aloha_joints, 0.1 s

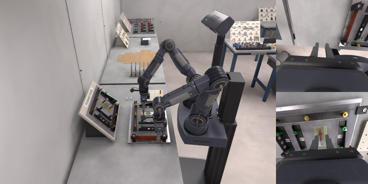R joints -13 42 13 103 -36 50 43, 437 -54 973, 0 0 -100, 13 -99 0, 24. L joints -14 -5 -32 120 -26 60 1, 299 356 1074, 0 0 -100, 13 -99 0, 22. Torso joints 590. Base. Camera 255 1279 1966, 14 -83 -54, -99 -15 -3
[-0.239, -0.091, -0.567, 2.103, -0.446, 1.043, 0.013, 0.20, -0.220, 0.730, 0.233, 1.796, -0.635, 0.878, 0.747, 0.22, 0.590, 0.000, 0.000, 0.000]

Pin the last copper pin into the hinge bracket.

[-0.239, -0.091, -0.567, 2.103, -0.446, 1.043, 0.013, 0.20, -0.146, 0.652, 0.223, 1.881, -0.637, 0.848, 0.683, 0.25, 0.590, 0.000, 0.000, 0.000]
